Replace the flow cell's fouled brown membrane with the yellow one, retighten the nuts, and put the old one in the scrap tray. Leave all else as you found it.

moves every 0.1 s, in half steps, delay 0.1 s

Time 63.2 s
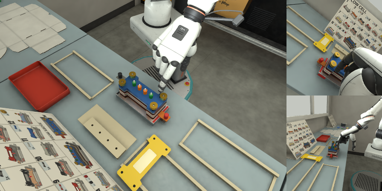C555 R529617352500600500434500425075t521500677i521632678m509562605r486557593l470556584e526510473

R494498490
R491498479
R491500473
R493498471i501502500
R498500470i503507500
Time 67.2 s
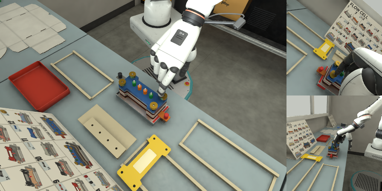C555 R528615343499600497436498423071t521500677i517623678m509562605r486557593l470556584e526511468

R525514499i498499500
R527514507i498499501
R522514518i499497501
R518512526i501494501
R509510529i502489502
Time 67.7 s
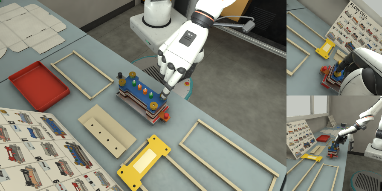C555 R533615344498600498434497425078t521501677i516638677m509562605r486557593l470556584e528512465

R500510531i504484503
R493508527i504479504
R485508523i503475504
R479508515i501472503
R477508508i500470503
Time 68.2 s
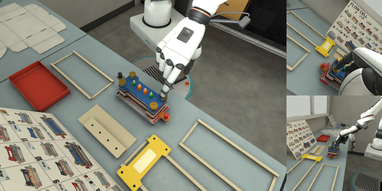C555 R531615348499600497436497424081t521500677i522643676m509562605r486557593l470556584e527511470

R482510499i500471502
R486512490i501474502
R495512486i501479501
R506514485
R516514488i503489501
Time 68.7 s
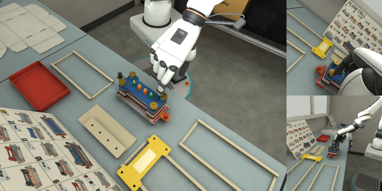C555 R527615344498600498434497425071t521500677i519623678m509562605r486557593l470556584e526511468

R523514492i504492501
R527514501i505494501
R528514510i506494501
R526512519i506493501
R520512526
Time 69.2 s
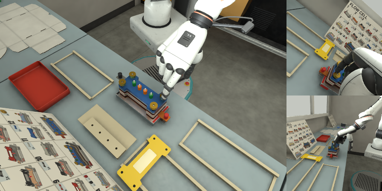C555 R532615343498600498434497425075t521501677i521632678m509562605r486557593l470556584e528512465

R510512530
R497512532i500485502
R484506529
R479498515i497507500
R476498504i496511499
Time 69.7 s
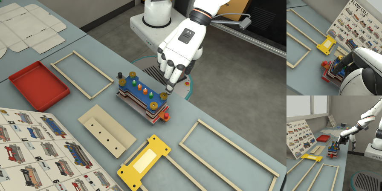C555 R533616349499600499435499424069t521501677i525620680m509562605r486557593l470556584e527511469

R478500496i497510498
R477500487i497514498
R477500477i498519497
R482502466i499524497
R488500459i501527497
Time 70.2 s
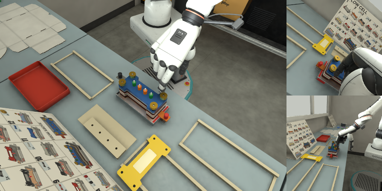C555 R527616347500600500433500425069t521501677i518619679m509562605r486557593l470556584e526511469

R494498469i504518498
Ri502499501
Ri501497501
Ri501496501
R499498502i500495501
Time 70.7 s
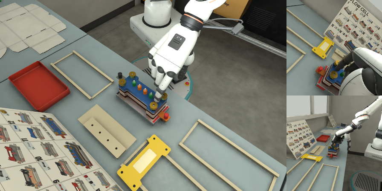C555 R526616342500600500434500425077t521500677i521636678m509562605r486557593l470556584e526512464

R499486502
R499472502
R496458505
R490454514
R469462537
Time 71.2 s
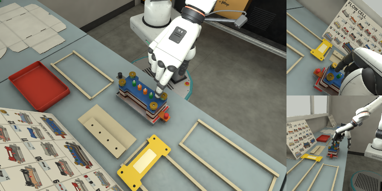C555 R526610343500600500434499425075t521500677i521632678m509562605r486557593l470556584e526512467

R448476560
R431488579
R425496585
R425502585
R429506578
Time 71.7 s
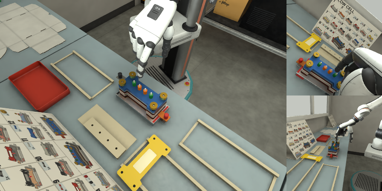C555 R509606361500600499435499424075t521500677i521632678m509562605r486557593l470556584e522509486

R446516560
R461526543
R479532523
R494534509
R499532502
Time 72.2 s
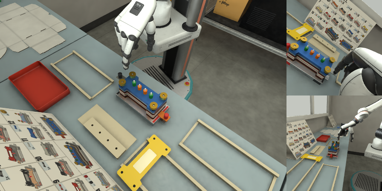C555 R498612374500600499434500424075t521500677i521632678m509562605r486557593l470556584e523510498

R499526502
R499514502
hold
hold
hold
R503498488
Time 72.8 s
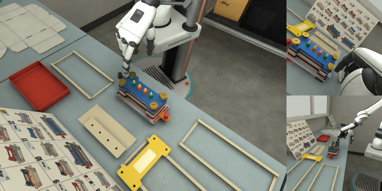C555 R498617373500600500434500425075t521500677i521632678m509562605r486557593l470556584e523510496

R508498477
R511498474
R513498475
R520498481
R524498488i504497500
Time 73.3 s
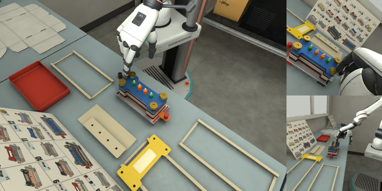C555 R500617368500600500433500425077t521500677i519635678m509562605r486557593l470556584e523509490

R525498499i504494501
R525498507i503490501
R522498517i501488502
R515500527i500486502
R506502533i498486502
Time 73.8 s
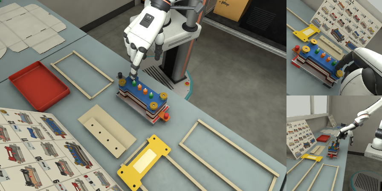C555 R506616367499600499435499424079t521500677i525639677m509562605r486557593l470556584e522509490

R495502532i498487501
R482504526i497493500
R475500516i496500500
R476500504i497506500
R476498496i497510499
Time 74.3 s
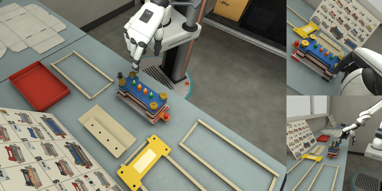C555 R505616373500600499435499424070t521500677i523622679m509562605r486557593l470556584e522510496

R477498487i498514499
R481498478i499518498
R493498471i501521498
R505498468i503517497
R517498478i504508499
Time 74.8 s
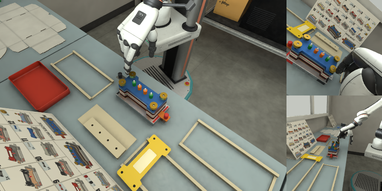C555 R500617370500600500433500425076t521501677i517634678m509562605r486557593l470556584e523509492

R520498489i502501500
R521498499i501494502
R521498508i500491502
R521498516i500489502
R514500525i499488502
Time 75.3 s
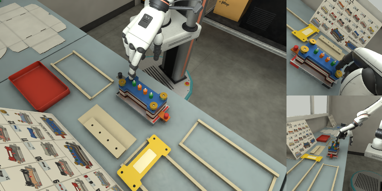C555 R505616367499600500434499425080t521500677i522641677m509562605r486557593l470556584e522509489

R504502530i498486502
R493502531i496485501
R484504529i496487501
R473506524i495492500
R471502509i496500499
